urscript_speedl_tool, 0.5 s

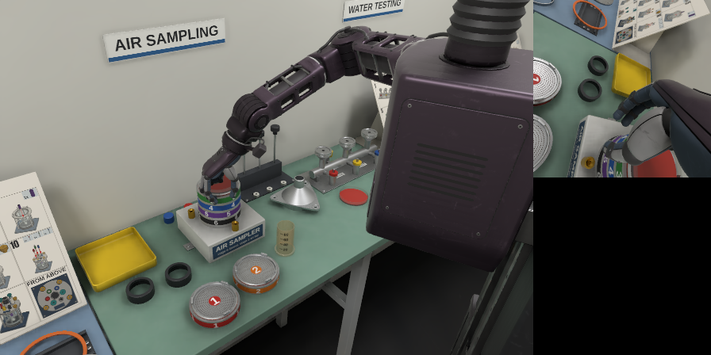R -90 524 736, 15 99 3, -96 15 -22, 28, tips 13 21 104, 20 61 106, 5 61 105, -8 34 56, -18 33 50. Base. Camera 1487, 1 54 84, 100 -1 0

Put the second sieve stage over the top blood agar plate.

speedl(in_tool([0.119, 0.015, 0.117, 0.34, 0.01, 0.11]), a=5)
rq_move(193)
set_thumb([0.000, 0.007, -0.001])
set_index([0.000, -0.009, -0.001])
set_middle([0.000, -0.004, -0.001])
set_ring([0.001, -0.001, -0.002])
set_little([0.000, 0.000, 0.000])
set_base([0.000, 0.000, 0.000])
